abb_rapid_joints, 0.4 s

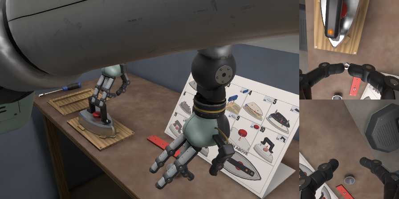R joints 126 63 -133 134 -72 4 1, 381 -311 177, 0 0 -100, -90 43 0, 36, tips 0 -28 145, 23 102 130, 0 26 146, -23 102 129. L joints 108 35 -116 114 -70 7 -6, 476 165 165, 0 0 -100, 99 12 0, 4, tips 0 7 128, 23 -89 139, 0 -15 131, -23 -89 139. Torso joints 773. Base. Camera 23 -562 550, 58 69 -43, 76 -65 -1
T_ROB_R: MoveAbsJ [125.9,63.1,-133.3,133.9,-71.7,3.7,0.6], vmax, fine, tool0;
T_ROB_R: g_MoveTo 35.9;
T_ROB_R: Set_thumb [0.0,-27.6,144.8];
T_ROB_R: Set_index [23.0,101.9,129.8];
T_ROB_R: Set_middle [0.0,26.1,146.5];
T_ROB_R: Set_ring [-23.0,102.0,129.4];
T_ROB_L: MoveAbsJ [107.8,34.9,-115.7,114.1,-70.1,6.7,-6.1], vmax, fine, tool0;
T_ROB_L: g_MoveTo 4.3;
T_ROB_L: Set_thumb [0.0,7.4,128.4];
T_ROB_L: Set_index [23.0,-88.7,139.4];
T_ROB_L: Set_middle [0.0,-14.6,130.5];
T_ROB_L: Set_ring [-23.0,-89.3,139.3];
Set_torso [772.9];
Set_base [0.0,0.0,0.0];

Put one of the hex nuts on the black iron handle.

T_ROB_R: MoveAbsJ [125.9,63.0,-133.2,133.9,-71.8,3.8,0.7], vmax, fine, tool0;
T_ROB_R: g_MoveTo 36.5;
T_ROB_R: Set_thumb [0.0,-28.1,145.2];
T_ROB_R: Set_index [23.0,102.5,129.4];
T_ROB_R: Set_middle [0.0,26.2,146.4];
T_ROB_R: Set_ring [-23.0,102.8,128.6];
T_ROB_L: MoveAbsJ [111.5,51.6,-119.8,121.6,-72.3,4.5,-19.3], vmax, fine, tool0;
T_ROB_L: g_MoveTo 0.6;
T_ROB_L: Set_thumb [0.0,5.2,126.9];
T_ROB_L: Set_index [23.0,-89.7,138.8];
T_ROB_L: Set_middle [0.0,-12.4,129.4];
T_ROB_L: Set_ring [-23.0,-90.0,138.7];
Set_base [-0.1,0.1,0.0];
